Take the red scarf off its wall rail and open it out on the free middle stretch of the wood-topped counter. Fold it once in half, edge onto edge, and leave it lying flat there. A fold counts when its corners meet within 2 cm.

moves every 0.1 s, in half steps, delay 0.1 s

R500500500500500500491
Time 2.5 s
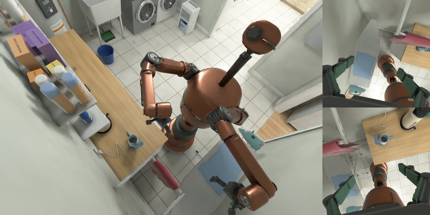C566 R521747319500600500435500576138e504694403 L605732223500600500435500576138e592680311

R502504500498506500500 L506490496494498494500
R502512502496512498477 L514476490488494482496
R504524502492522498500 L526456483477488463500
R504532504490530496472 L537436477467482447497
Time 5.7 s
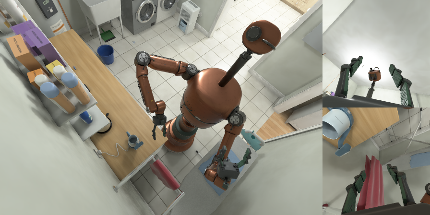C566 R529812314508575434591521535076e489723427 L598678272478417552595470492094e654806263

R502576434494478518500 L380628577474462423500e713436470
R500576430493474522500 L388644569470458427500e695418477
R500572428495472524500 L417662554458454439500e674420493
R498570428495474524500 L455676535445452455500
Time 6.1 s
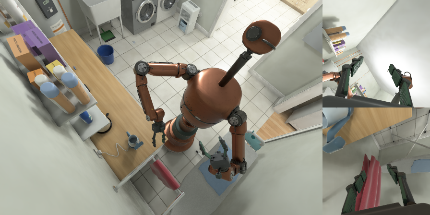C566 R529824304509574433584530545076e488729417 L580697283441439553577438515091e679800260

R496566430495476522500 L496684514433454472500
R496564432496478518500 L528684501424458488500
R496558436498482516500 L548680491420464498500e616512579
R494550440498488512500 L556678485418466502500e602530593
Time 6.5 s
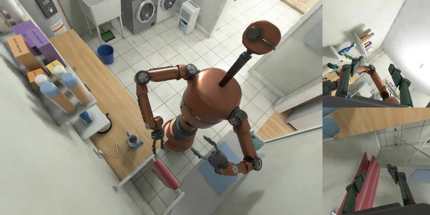C566 R529835293510573433573540555076e490735403 L580728285419469550558442557091e704793265

R491542448498492508500 L561676482418466504500e591540606
R493536454 L563676482418468506500e583546616
R493528460500496504500 L556658485426472504500e567544614
R493524466 L546630487440476502500
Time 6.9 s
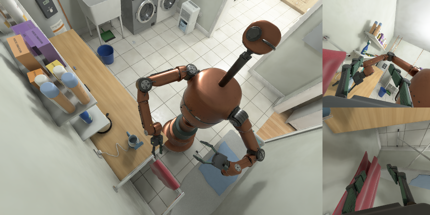C566 R528842284511573433569544558076e494738391 L590757282410488543544478587091e721800283

R493516474 L530588491458484501500
L516548494
hold
hold
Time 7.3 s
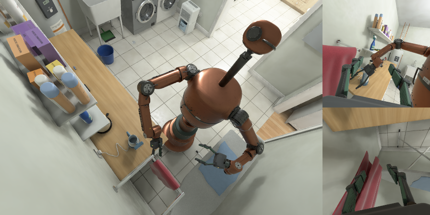C566 R527845280510573433567544559076e497738384 L595772280407496536536500593091e727805297

hold
hold
R498506494e504502492
R496516486498502500497e511506480
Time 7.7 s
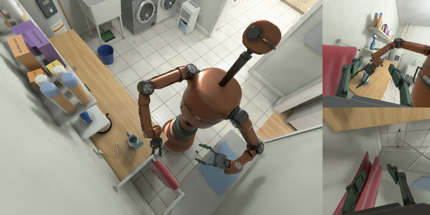C566 R527845280510573433568544559076e497738384 L595772280407497536536500593091e727805297

R493528476e515520472
R493538466e513542478
R493544462e506568488 Le500500502
R497548460500500498486e504584498
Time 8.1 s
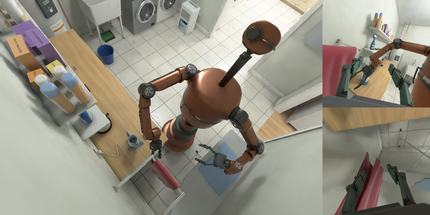C566 R526850275510573432568545558076e499741381 L595772280407497536536500593091e728805296

R501548460e508586496
R507544460498500500487e514574490
R511538466e518558482
R513530472e516540486
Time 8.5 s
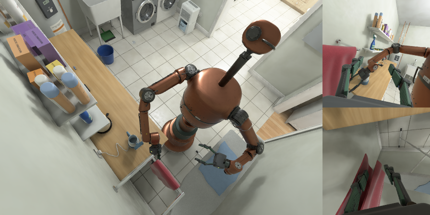C566 R527858269510573433568544558057e500755380 L595772280407497536536500593091e727805297

Re512522486
hold
hold
R498500500
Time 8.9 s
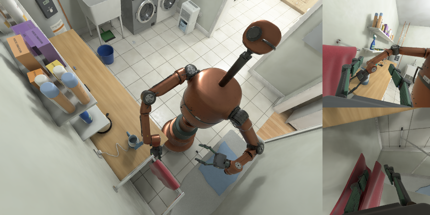C566 R528861266510573432568545558057e503760377 L595772280407497536536500593091e727805297

hold
hold
hold
R500500500500500500460
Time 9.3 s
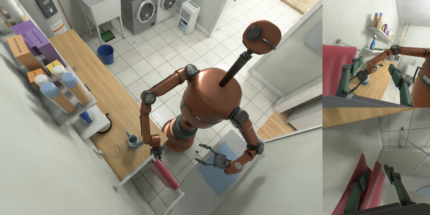C566 R528861266510573432568545558057e503760378 L595772280407496536536500593091e727805297

R500500500500500500460
R500500500500500500460
R500498502500500500460
R500498502500500498460
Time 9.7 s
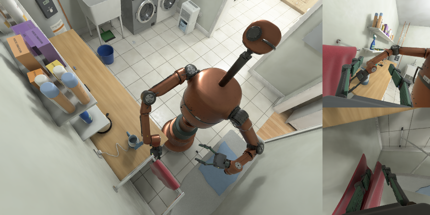C566 R528861266510573432568545558037e503760377 L595772280407496536536500593091e727805297

R500498502500500500490
R500500502500500500490
R500500500500500500491
R500500500500500500490
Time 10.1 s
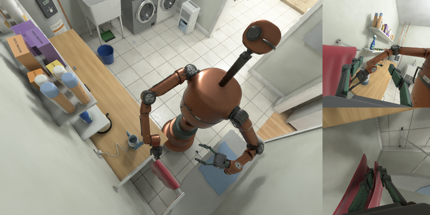C566 R528861266510573432568545558017e503760378 L595772280407497536536500593091e727805297

R500500500500500500493
hold
R500500500500500500495
hold
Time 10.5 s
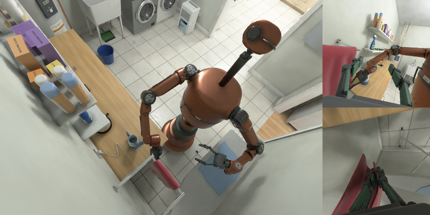C566 R528861266510573432568545558004e503760378 L595772280407497536536500593091e727805297

hold
hold
R500498502500500500490
hold
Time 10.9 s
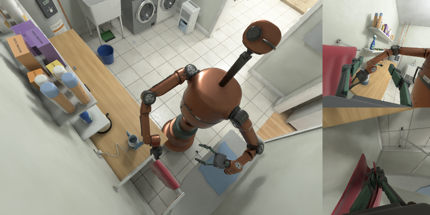C566 R528861266510573432568544558003e503761378 L595772280407496536536500593091e727805297

hold
hold
R500500500
hold
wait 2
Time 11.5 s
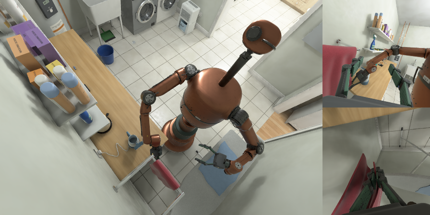C566 R528861266510573432568544558003e503760378 L595772280407497536536500593091e727805297

hold
R504492508500502502500
R508484518500504502500e509430470
R509476524500504504500e502436482
R509474526502506506500e486476518
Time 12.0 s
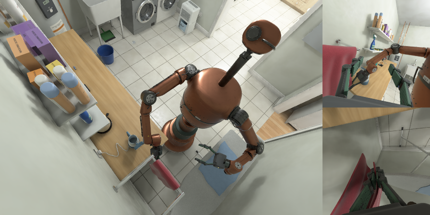C566 R528860267509572432568545557003e504755375 L595772280407497536536500593091e727805297

R511462536502510510500e469508549
R513438554500516516500 L498498502
R518414573497520520500
R518390582497524524500e462486571
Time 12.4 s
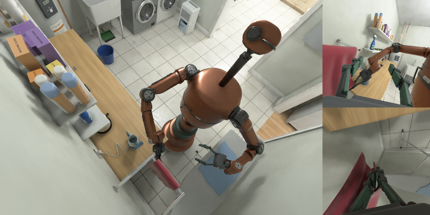C566 R531855273503574433569547555003e499753381 L595772280407496536536500593091e727805297

R518374588497528528500e473464549
R512366588497530530500e483446528
R500362584499530530500e494418504
R486358576499530530500e506398490
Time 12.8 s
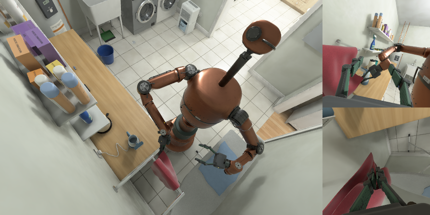C566 R534835287483572432568558544003e494749392 L595772280407496536536500593091e727805297

R472352567501530532500e510388488
R464352561501530532500e516392488
R457350555503530532500e518394494
R453352551503530530500e522396499
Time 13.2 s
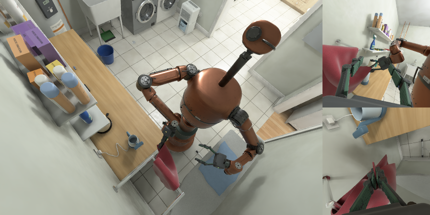C566 R531811299460566436564570533002e494732392 L595772280407496536536500593091e727805297

R453352551503530530500e526398501
R453350551501530530500e530398505
R453350551501530530500
R453350551501530530500
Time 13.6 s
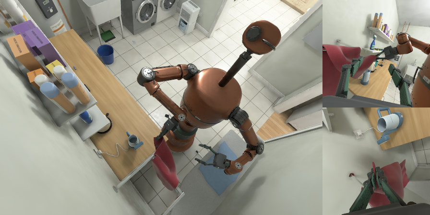C566 R523786307440558445556579524002e498715393 L595772280407496536536500593091e727805297

R453350551503530530500
R455350551503530530500e551386521
R455348551505530530500e571362530
R459346551505530530500e589350538
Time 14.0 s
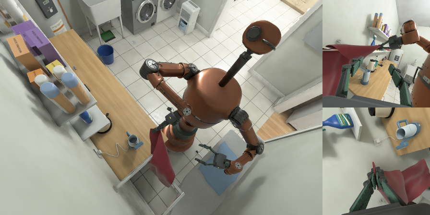C566 R515761315424547456545588516002e503699397 L595772280407496536536500593091e727805297

R461346551509530528500e599358547
R463346551511528526500e603370551
R465346551513528524500e605384553
R467346551515528522500e605398551
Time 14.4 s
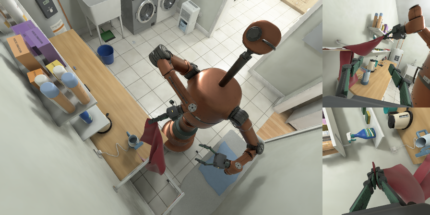C566 R508736324411535472533594514002e518675404 L595772280407496536536500593091e727805297

R471346553517530522500e589422544
R473344551519530523500e571444538
R473344551521530521500e555460531
R471346551521528521500e549466525
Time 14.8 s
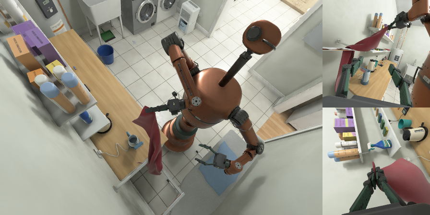C566 R502707333403524493523595519002e535659414 L595772280407496536536500593091e727805297

R469346551521528523500e547470521
R471346551521528523500e550472517
R473346551521528523500
R473348551521528521500
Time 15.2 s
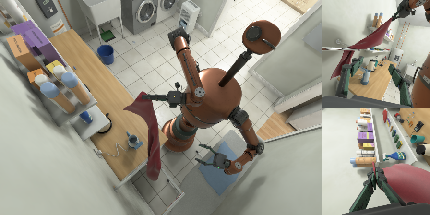C566 R497684340402515509517595527002e541656417 L595772280407496536536500593091e727805297

R471354551522528519500
R469364553522528517500
R467374555522528515500
R465386553522528511500
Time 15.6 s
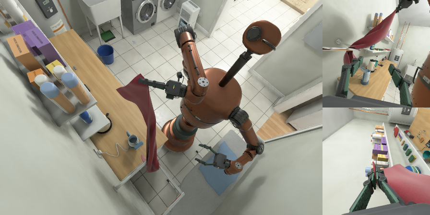C566 R493659349404503526513592536002e548652418 L595772280407496536536500593091e727805297

R465394553522526509500
R463400553522526507500
R461404555520526505500
R458406557520528503500
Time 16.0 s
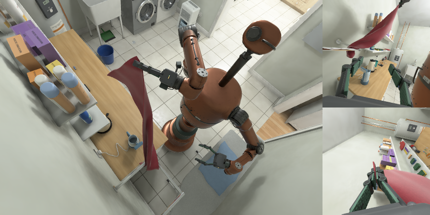C566 R486639359410494543516587546002e553651417 L595772280407496536536500593091e727805297

R458406559520528503500
R458406557522528503500
R461410555520526503500
R467424547518522500500
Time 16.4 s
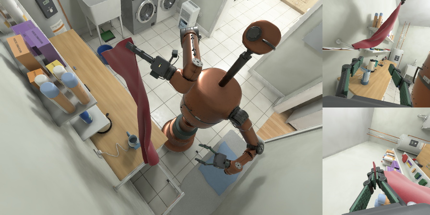C566 R479623368418488556524582552002e554651413 L595772280407496536536500593091e727805297

R475442537514516500500
R485466524510510500500
R494482512
hold
